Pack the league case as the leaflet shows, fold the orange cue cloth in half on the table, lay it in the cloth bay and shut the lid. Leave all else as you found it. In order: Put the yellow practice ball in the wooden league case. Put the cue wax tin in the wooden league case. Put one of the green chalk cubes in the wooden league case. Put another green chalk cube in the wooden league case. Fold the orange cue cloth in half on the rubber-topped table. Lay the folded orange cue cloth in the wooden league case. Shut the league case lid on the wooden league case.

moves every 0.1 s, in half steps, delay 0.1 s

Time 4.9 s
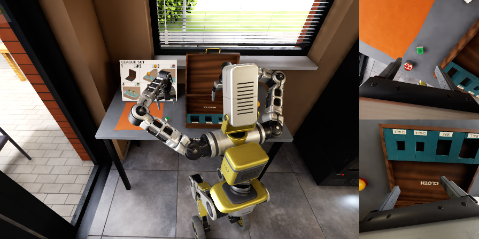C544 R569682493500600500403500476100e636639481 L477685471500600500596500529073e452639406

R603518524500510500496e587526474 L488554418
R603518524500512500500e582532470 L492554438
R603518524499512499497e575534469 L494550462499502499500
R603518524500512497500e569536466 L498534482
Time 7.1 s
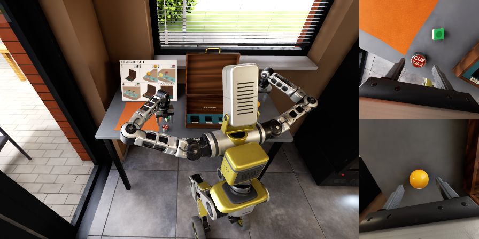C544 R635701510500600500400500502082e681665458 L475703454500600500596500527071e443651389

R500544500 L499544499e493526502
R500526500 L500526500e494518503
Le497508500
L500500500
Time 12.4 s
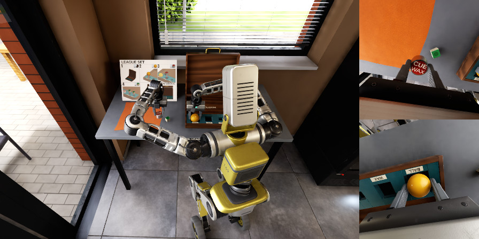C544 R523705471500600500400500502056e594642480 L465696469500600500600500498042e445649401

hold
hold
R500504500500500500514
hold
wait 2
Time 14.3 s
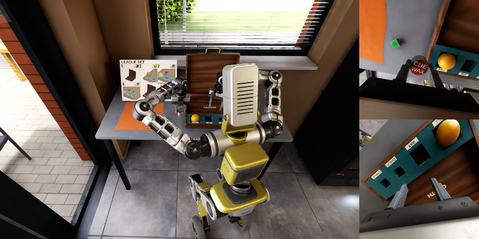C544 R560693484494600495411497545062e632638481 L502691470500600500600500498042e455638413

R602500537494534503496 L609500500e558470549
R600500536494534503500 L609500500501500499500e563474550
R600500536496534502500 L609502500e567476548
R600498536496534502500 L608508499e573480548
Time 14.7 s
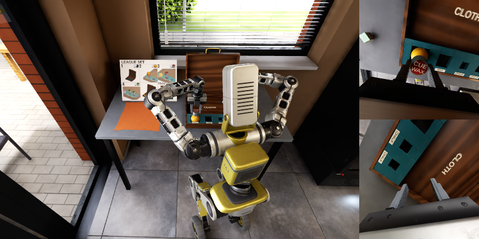C544 R582693492489599493426497567058e654644476 L527691470500600500600500498042e468631424

R602500537494536503496 L599518499e572488545
R602500537494536503500 L571536500
R600500536496534502500 L538548500
R595500536496532502500 L514536499
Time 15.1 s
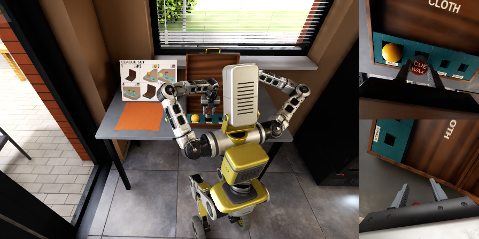C544 R604693501485599492446498584054e670652467 L545697470500600500600500498042e482629434

R589500533496530502497 L503514500
R569500526496524502500 L499504501
R543500515499516501500
R520500508
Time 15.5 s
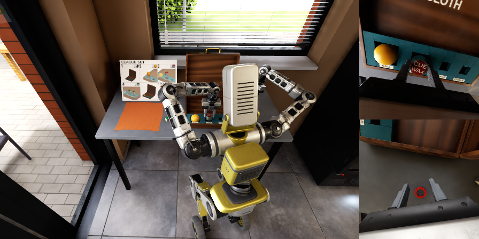C544 R621693507481598493464500593051e678659460 L546700470500600500600500498042e484630437

hold
hold
hold
L500506500510500501500
L500512500518500501500
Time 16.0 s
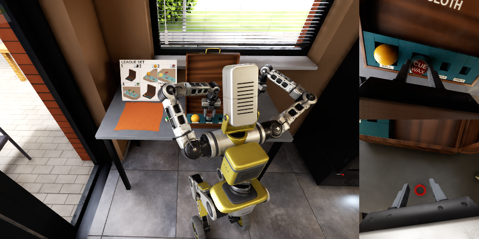C544 R623693508481598493466500594051e679660460 L546700470500600500600500498042e483630437

L500510497514500499500
L500504497504500498500
L500504500493500499500
L500508500487500499500
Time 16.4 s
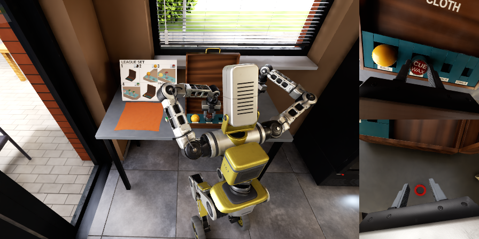C544 R623693508481598494466500594051e679660460 L546702469500600509600500498042e483629435

L501514501489500500500
L500516503492500500500
L500510503496500502500
hold
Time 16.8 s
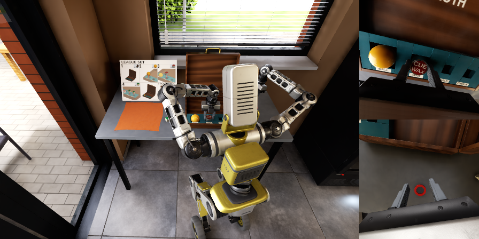C544 R623693508481598494466500594051e679660460 L546705470500600501600500498042e483632438

hold
hold
L500500500500500500515
hold
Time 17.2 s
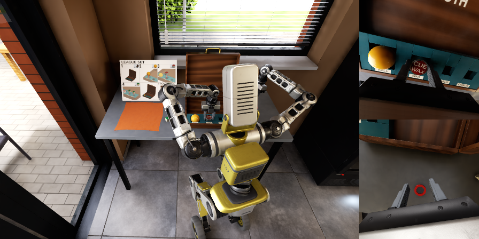C544 R623693508481598494466500594051e679660460 L546705470500600500600500498042e484632438

hold
hold
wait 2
R502500527499514501500e492488506 L494468500e497486486
R505500554500528503500 L485438502e488478472
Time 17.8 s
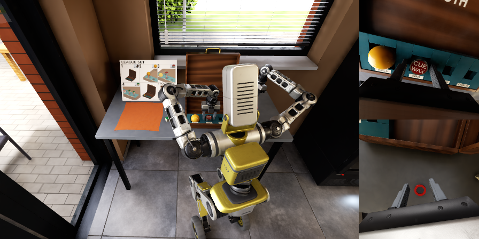C544 R623693508481598494467500594051e679660460 L546705470500600500600500498057e484632438

R504498566502534504500 L458442504500490500500e469482466
R505500568500536506500 L431462504499480499497e452494461
R505500568500536506500 L411480508499474499500e440504458
R505500568502536504500 L403494508500472500500e439512457
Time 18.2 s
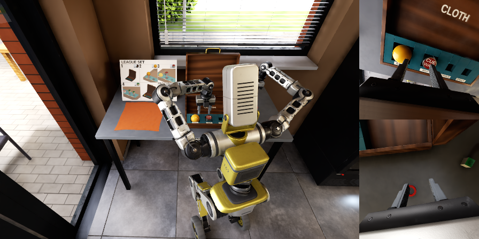C544 R624693522476597499492500600051e675657463 L535694471501600500600499508054e477629431

R504498566502536504500 L398500510500472503500e442514457
R504500561502536504500 L398500510499474501500e447516457
R504500558503536506500 L398500510500474500500e450518457
R501500555503536506500 L398500510500474500500e455520458
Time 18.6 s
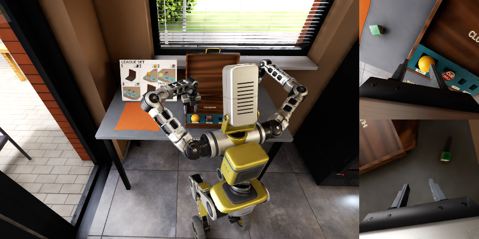C544 R625693535474596505516500599051e670655469 L515693472500600500597500526054e465632421

R499500551502536504500 L398500510500472503500
R499500548502534504500 L398500510500472503497
R498500550502528504500 L401504509500472500500
R489500553500520503500 L408510508500472500500e476520473
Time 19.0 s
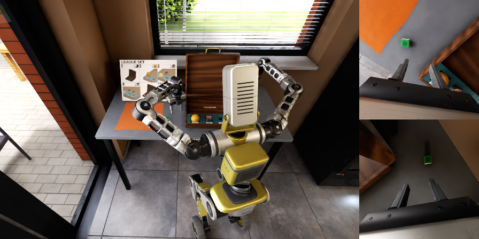C544 R624693548472595514544500590051e665653473 L490693474500600500588500548054e455637412

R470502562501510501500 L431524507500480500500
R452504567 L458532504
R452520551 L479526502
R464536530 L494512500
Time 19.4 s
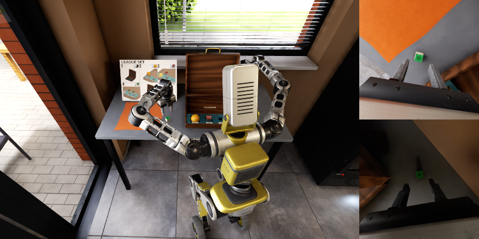C544 R617694561472595516550500587051e651653482 L477699475501600500582499558051e451642408

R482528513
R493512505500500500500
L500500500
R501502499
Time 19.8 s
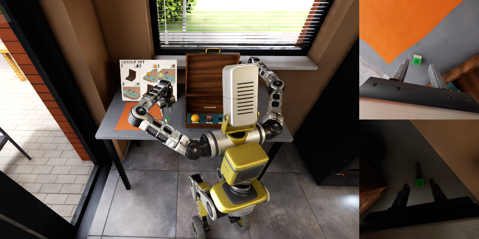C544 R613699563473595516550500587051e645656485 L477699475500600500582500557051e450642408

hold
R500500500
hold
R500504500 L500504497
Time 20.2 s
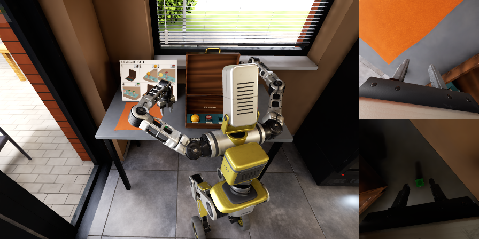C544 R613699563473595516550500587051e646656485 L477699475500600500582500557051e450642408

R499524499500502500500 L501524479
R499544499 L500546462500502500500e475534477
R499552499 L500552467e477538481
R500548500 L499546483
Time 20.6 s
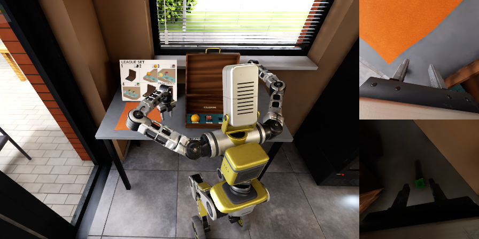C544 R613705563473595516551500586051e647658485 L477706470500600500583500557051e448646405

R503530500 L501528493
R500508500 L500510497
hold
R499500499500500500460 L500498500500500500460
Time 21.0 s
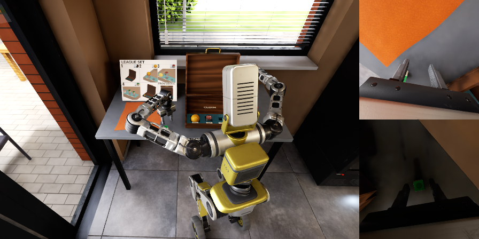C544 R613710563473595516551500586051e649660485 L477711469500600500583500556051e446649404

R500500500500500500460 L500498500500500500460
R500500500500500500460 L500500500500500500460
R500500500500500500490 L500500500500500500479
R500500500500500500490
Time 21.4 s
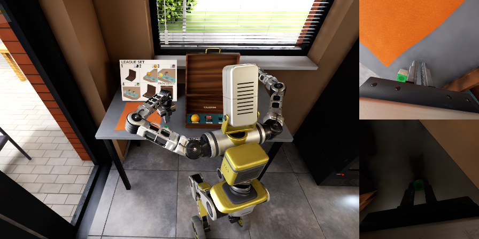C544 R613711563473595516551500586024e649660485 L477711469500600500583500557011e446649404

R500498500500500500490
hold
R500500500
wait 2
L499468501500500500512
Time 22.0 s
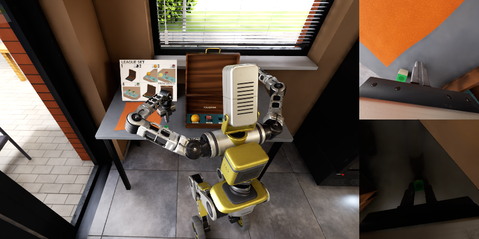C544 R613710563473595516551500586024e649660485 L477711469500600500583500557000e446649404

L499438501500500500540
L500440500500500500540
L500460500499500501512
hold
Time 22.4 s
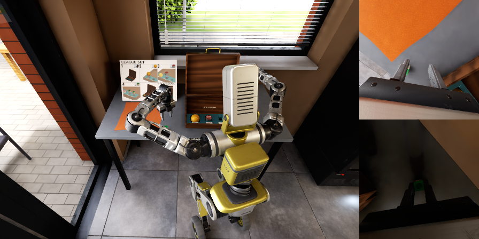C544 R613710563473595516551500586024e649660485 L477701469500600501582499557050e447647403

L500498500
hold
L500502500
hold
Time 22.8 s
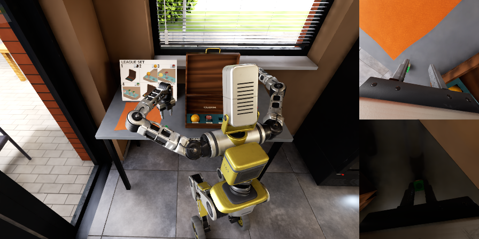C544 R613710563473595516551500586024e649660485 L477699469500600500583500556052e447646403

hold
L497498470500514500500
L495494441500524500500e481514447
L493496431501518499500e481518438
L493500439
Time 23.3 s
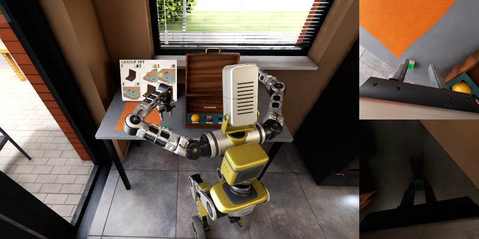C544 R613710563473595516551500586024e649660485 L476699462500600500587500549052e445648398

L496504463
L500504489
L501504499
L500502500
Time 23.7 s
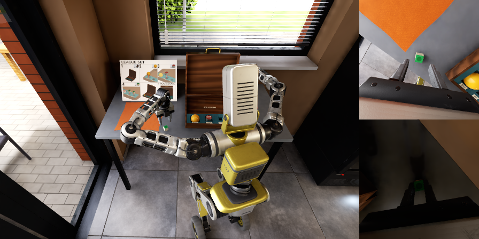C544 R613710563473595516551500586024e649660485 L476699454500600501589499546052e443651390

hold
hold
L500526500
L500550500500498500500
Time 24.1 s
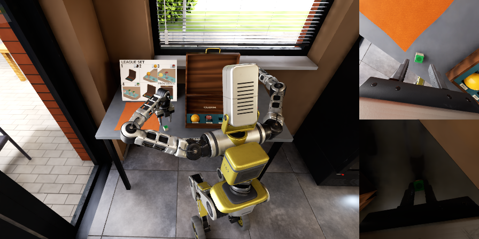C544 R613710563473595516551500586024e649660485 L476700454500600500589500546052e443651390

L500554500
L501544499
L500526500
L500508500
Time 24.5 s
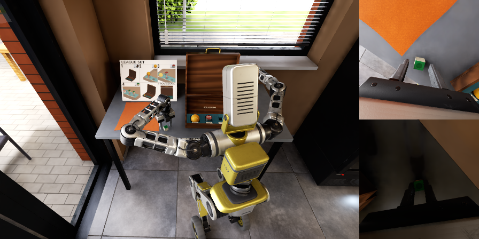C544 R613710563473595516551500586024e649660485 L476711454500600500588500547052e441655390

hold
L500500500500500500460
L500500500500500500460
L500500500500500500469
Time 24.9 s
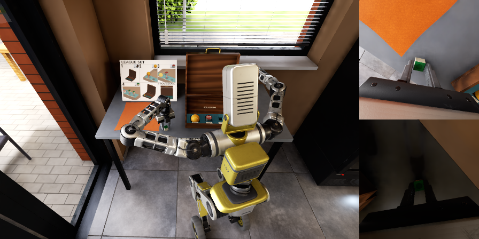C544 R613710563473595516551500586024e649660485 L476711454500600500588500547024e441655390

hold
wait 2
R501464499 L500464500
R508432491 L504428501e510470501
R529430469 L527412503500504500500e517454513
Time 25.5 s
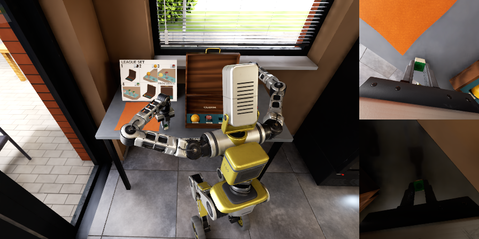C544 R613708563473595516551500586024e648659485 L476708454500600500588500547024e442655390

R552452447 L550420508499508501500e524446527
R554474424 L578446513499512501500
R538490407500498500500e591498431 L597474516500516500500
R522498397499486499500 L605494516501518499500
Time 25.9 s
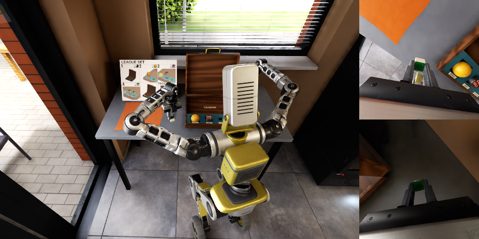C544 R623696550473595517551499586024e661655476 L489691456499600500591501541024e447644396

R509498394497474500500 L607500517501518499500
R500498391497472500500 L607502517500518497500e555458567
R496500390499474501500 L608500519500516497500e562460566
R493498390499474501500 L607500517501516499500e568466565
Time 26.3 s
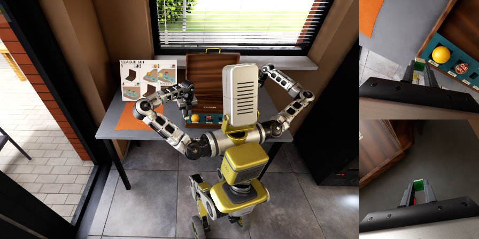C544 R625696526471595512536499593024e677659462 L512691460500600500596501528024e456634411

R493498393497474500500 L607502517501518499500e572474567
R492498391497476500500 L608500519501518499500e576480565
R492498391497476500500 L608500519501516499500e580484561
R493498393499476499500 L607500517499518499500e586490555
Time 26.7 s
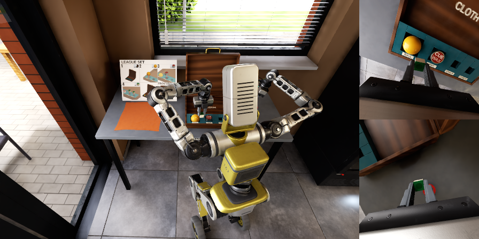C544 R624695503469595506518499598024e686667451 L535691464499600500599501515024e472628425

R493498398499478499500 L605502519499518499500e587494550
R496500420499482501500 L605510519501518499500e587502548
R495500444497486500500 L598520515501518499500e584510542
R497498470 L568536512501512499500
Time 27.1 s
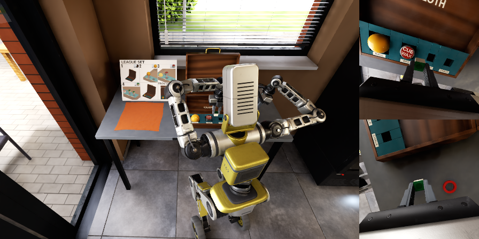C544 R623695485469595503505499600024e690676443 L556692468500600499600500504024e492626437

L536548509
R499500499 L513536504
L503516500
hold
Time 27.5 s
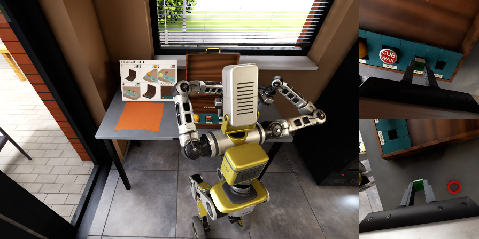C544 R622695481469595500502500600024e690677442 L566700469500600500600500498024e500630443

L499500501
hold
hold
L499508499514500499500
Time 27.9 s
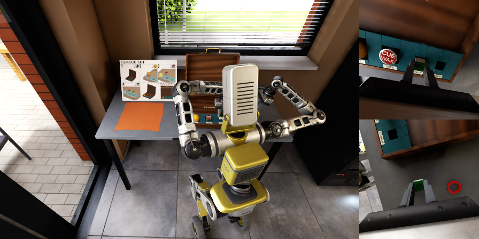C544 R622695481469595500502500600024e690677442 L566700469500600500600500498024e500630443

L500514497527500500500
L500510494
L501504496503500500500
L500504500490500499500
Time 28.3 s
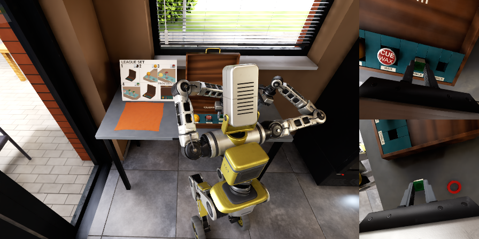C544 R622695481469595500502500600024e690677442 L566702469500599512600500498024e500627440

L500508500483500501500
L500512503483500501500
L500514503489500500500
L500510503494500500500
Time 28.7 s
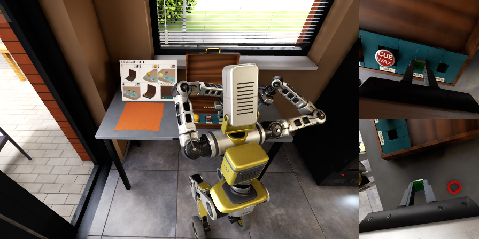C544 R622695481469595500502500600024e690677442 L566704469500600501600500498024e500631443

L500504500
hold
hold
L500500500500500500514
hold
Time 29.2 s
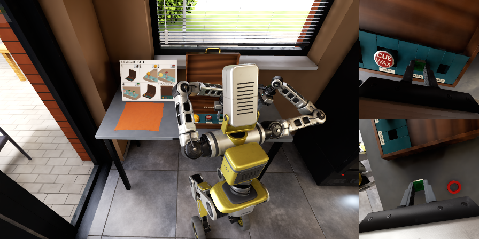C544 R622695481469595500502500600024e690677442 L566705469500600500600500498024e501632444

hold
hold
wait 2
L496468499e495484487
R496500499 L487440496500498500500e486474476
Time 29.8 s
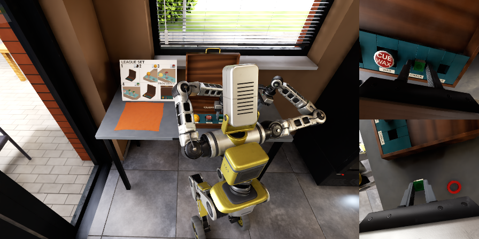C544 R622695481469595500502500600024e690677442 L566705469500600500600500498038e501632444

R473498491 L473444494500490500500e475476474
R446498485 L461466492500482500500e466482474
R426498480 L451482488500472500500e461484472
R413498476 L446492485500466500500e455484469
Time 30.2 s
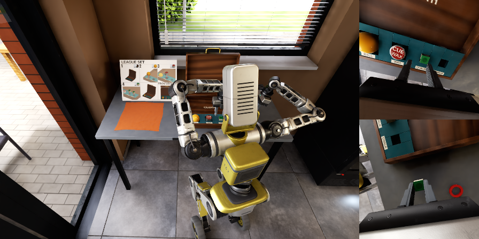C544 R616695479469595501502500600024e689673445 L561695468500600500600500506038e496627439

R407498474500500503500 L439496484500464500500e451486465
R407498474 L433498484500464500500e448490462
R408502475 L431500483499464501500e448494460
R411506475 L430500481499462501500e447496457
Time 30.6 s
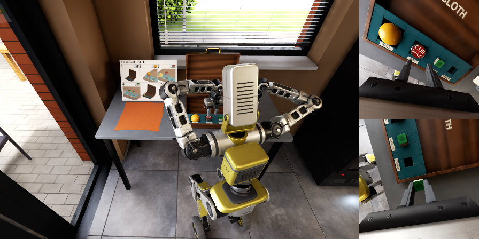C544 R597695474469595501502500600024e682659455 L547693464500600501595500532038e485624431

R431516480 L430500481500462500500e449498455
R454526488 L431500483500464500500e450500454
R479522497 L433500484499464501500e454504455
R494510500 L431500483499464501497e456506451
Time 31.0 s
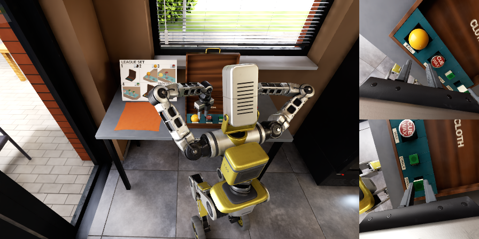C544 R582698469469595501502500600024e671649464 L532693460500600500582499557038e473624421

R500502500 L430500481500464500500e456508448
L431500483500464500500e457512446
L431500483500464500500e460514449
L431500483499464501500e454528455
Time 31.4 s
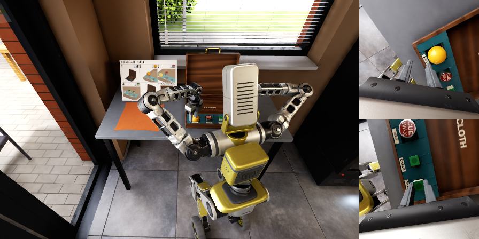C544 R581700469468595501502500600024e671649464 L517693456501600500563499577035e463626409

L431498483499464501500e449544461
L431500483499464501500e450550459
L431500483501462501500e455552458
L431500483501462501500e460550458
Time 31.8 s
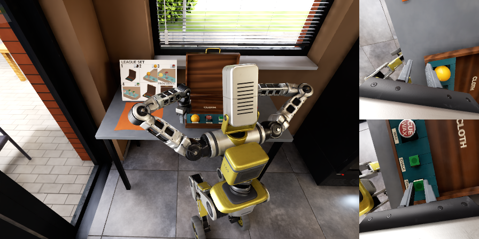C544 R582700469468595501502500600024e671649464 L502693452501600500540500592035e453634400

L430500481499464501500e469542454
L431500483499464501500e474542457
L431500483499464501500e474550460
L433500484500464500500
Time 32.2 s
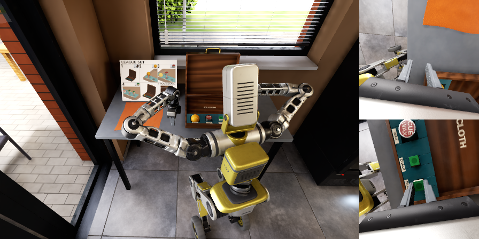C544 R582700469468595501502500600024e671649464 L487693448500600500512500599035e445645389

L443500485500470500500
L459500489499478501500
L477500495499488501500
hold
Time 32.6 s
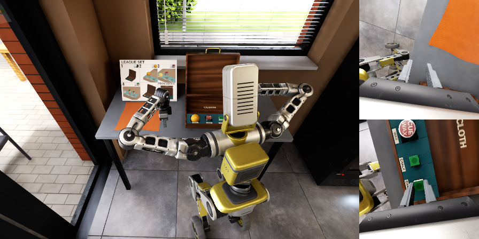C544 R582700469468595501502500600024e671649464 L475693445501600500490500599035e442653382

hold
L500500500
R500502500500500497500
R499508501499500486500
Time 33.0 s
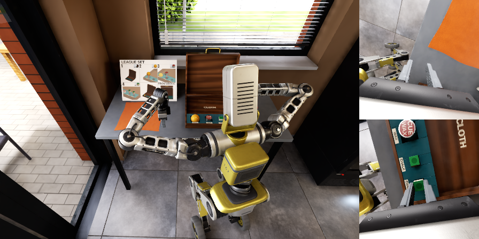C544 R582700469469595501502500600024e671649464 L474693445500600500488500599035e442654382

R497514500499500475500
R497510500499500480500
R497504500500500497500
R500506500500500511500
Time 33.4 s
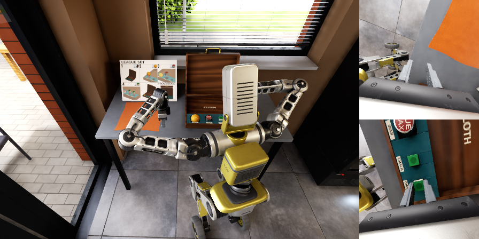C544 R581702469481598500502500600024e664643468 L474693445500600500488500599035e442654382

R501508499501500517500
R503512500501500517500
R503514500500500511500
R501508499500500506500
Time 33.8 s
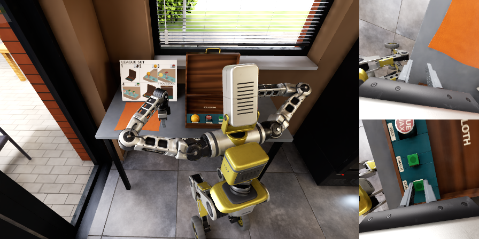C544 R581704469470595501502500600024e669649466 L474693445500600500488500599035e442654382

R500502500
hold
hold
R500500500500500500514
hold
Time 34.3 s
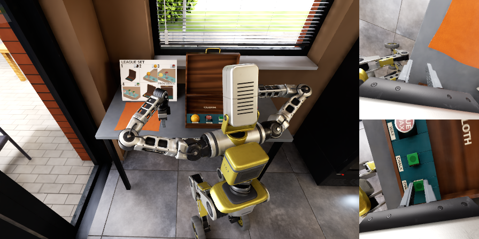C544 R582704469469595501502500600024e671651466 L474693445500600500488500599035e442654382

hold
hold
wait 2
R496468499e495480493
R486440495
